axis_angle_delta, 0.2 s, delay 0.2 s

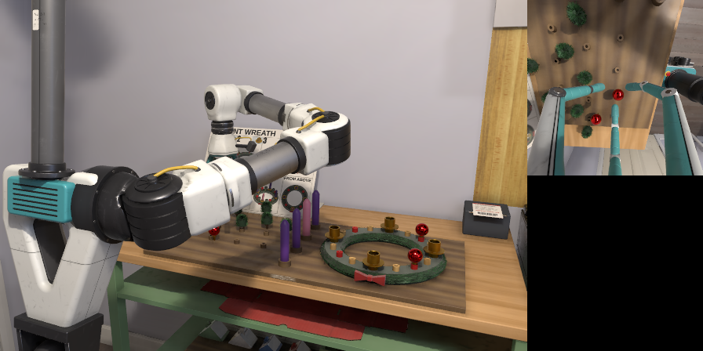R 535 -81 966, 0 -1 -100, -91 42 0, 47, tips 0 -30 199, 25 15 199, -26 15 200. Base. Camera -540 -656 1371, 89 38 -25, 39 -92 -1

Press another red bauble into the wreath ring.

position: -1.0 3.0 -3.6; rotation: 0.17 -0.12 0.98 2.6; gripper: 4.6; thumb: 0.0 0.0 0.0; index: 0.0 0.0 0.0; middle: 0.0 0.0 0.0
base: 0.0 0.0 0.0
